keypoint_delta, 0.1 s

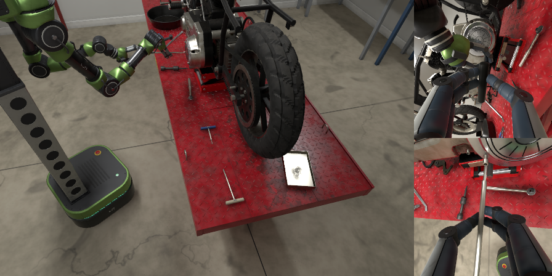R -211 934 1472, 35 87 35, 35 23 -91, 0, tips 0 -6 144, 12 6 146, -12 4 146. L -357 904 1422, 96 8 28, -6 99 -9, 10, tips 0 14 145, 12 -13 146, -12 -13 146. Base. Camera 1906, 2 76 65, 100 -2 0

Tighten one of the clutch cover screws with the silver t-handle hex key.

R500500500t500501499i500499500m500500499 L501500501500489500499509498t500488495i500511496m500511495 B500500500
